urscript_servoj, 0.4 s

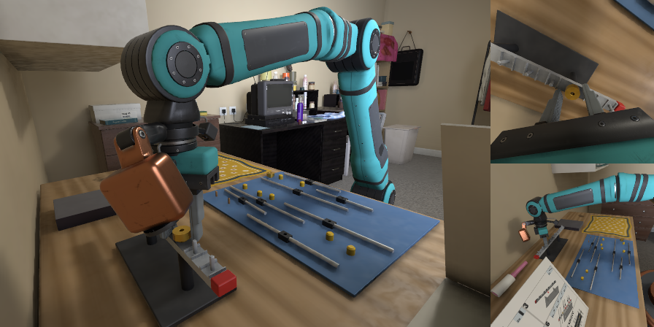R joints 6 25 76 0 77 -32, 907 -87 110, 2 0 -100, -44 90 -1, 38. Base. Camera 1112 200 303, -75 -60 -27, -62 79 -3
servoj([0.1034, 0.4448, 1.3336, 0.0023, 1.3406, -0.5562])
rq_move(166)
set_base([0.000, 0.000, 0.0000])

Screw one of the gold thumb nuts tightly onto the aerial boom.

servoj([0.1029, 0.4452, 1.3334, 0.0026, 1.3420, -0.5562])
rq_move(179)
set_base([0.000, 0.000, -0.0003])
